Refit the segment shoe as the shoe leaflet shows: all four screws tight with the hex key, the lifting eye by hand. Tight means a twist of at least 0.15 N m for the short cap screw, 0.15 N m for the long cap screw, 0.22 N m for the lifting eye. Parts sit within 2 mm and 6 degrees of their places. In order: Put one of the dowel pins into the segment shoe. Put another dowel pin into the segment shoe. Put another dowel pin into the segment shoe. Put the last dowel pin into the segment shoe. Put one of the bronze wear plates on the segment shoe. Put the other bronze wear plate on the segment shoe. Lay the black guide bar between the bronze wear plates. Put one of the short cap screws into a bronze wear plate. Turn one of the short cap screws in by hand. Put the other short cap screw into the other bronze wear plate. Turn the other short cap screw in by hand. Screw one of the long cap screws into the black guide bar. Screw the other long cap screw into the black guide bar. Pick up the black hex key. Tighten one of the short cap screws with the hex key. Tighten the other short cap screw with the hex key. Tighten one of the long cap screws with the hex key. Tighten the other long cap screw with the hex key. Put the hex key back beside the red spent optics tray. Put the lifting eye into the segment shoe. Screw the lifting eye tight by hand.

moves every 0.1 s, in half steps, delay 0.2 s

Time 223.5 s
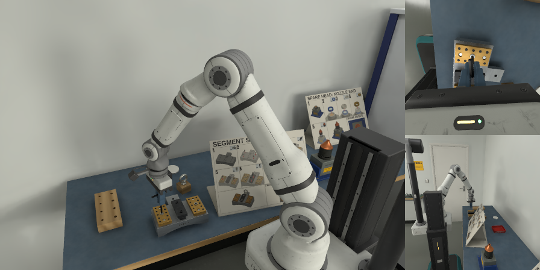C529 R462675439500600500435500576006e515546409

R500498500502388500500
R500498500500398500500
R500500500500436500500
R500500500500476500500
R500500500
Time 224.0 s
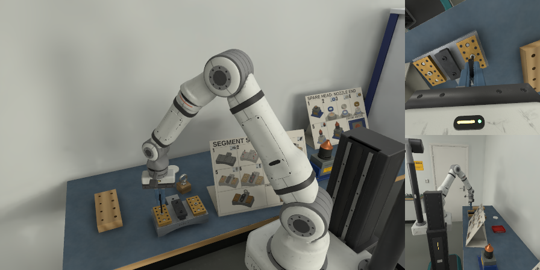C529 R462675439500600500400500493006e515546409

hold
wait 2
R500502502
R500506502
R500508500
hold
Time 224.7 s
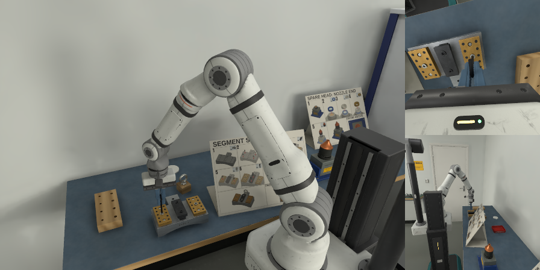C529 R462675439500600500403500474006e515546409

R502502500
R502502500
R502504500500506498500
R502504500500532498500
R502502498500558498500
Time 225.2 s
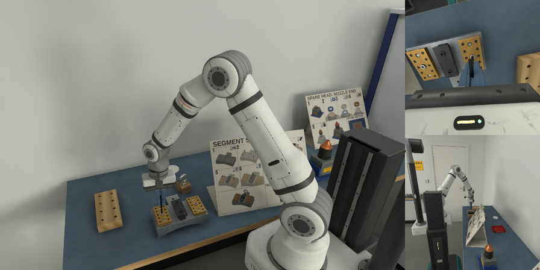C529 R462677440499600500403499474006e514547409

R502502500500558500500
R502502500500546500500
R500502500500540498500
R500502500500538498500
R500502500500536500500
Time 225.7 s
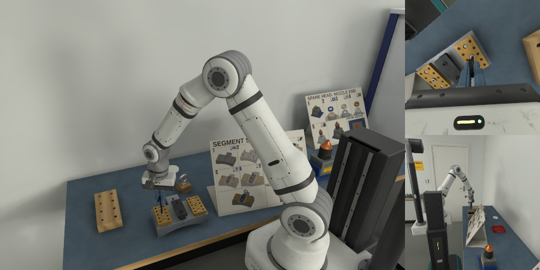C529 R462677440500600500400499510006e514547409

R502502500500542500500
R502502500498568500500
R500502500498596500500
R500502500500610500500
R500502500500612500500
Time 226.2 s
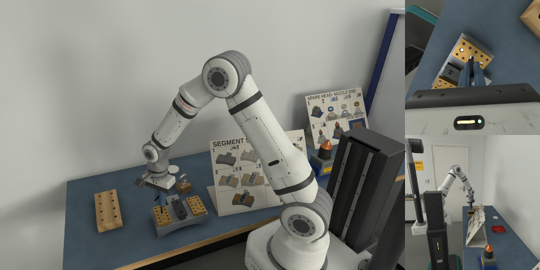C529 R462677440500600500416500555006e514547409

R500502500498612500500
R500502500498612500500
R500502500500612500500
R500502500500610500500
R500502500500610500500
